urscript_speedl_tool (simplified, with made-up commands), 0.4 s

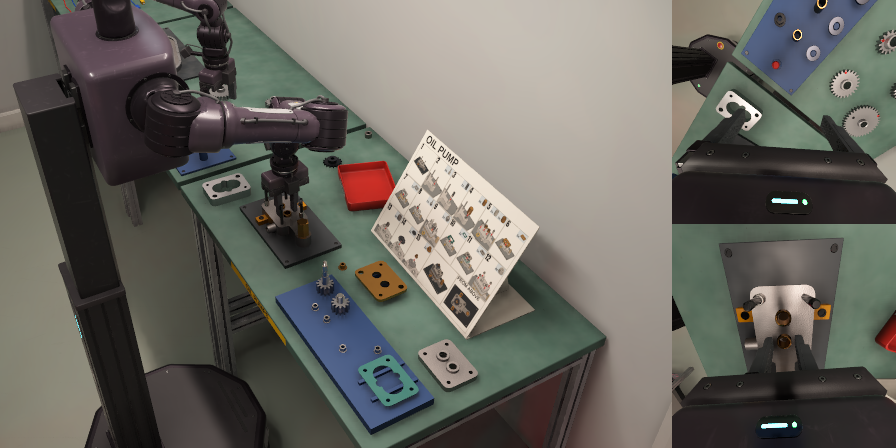R -129 1218 1546, 0 100 0, 84 0 54, 31. L -317 1085 1838, 0 100 0, 43 0 91, 110. Base. Camera 1256, 0 63 77, 100 0 0

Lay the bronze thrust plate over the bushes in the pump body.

right: speedl(in_tool([-0.047, 0.011, -0.155, 0.00, 0.00, 0.01]), a=5)
right: rq_move(177)
left: speedl(in_tool([0.000, 0.000, 0.000, 0.00, 0.00, 0.00]), a=5)
left: rq_move(0)
set_base([0.000, 0.000, 0.000])
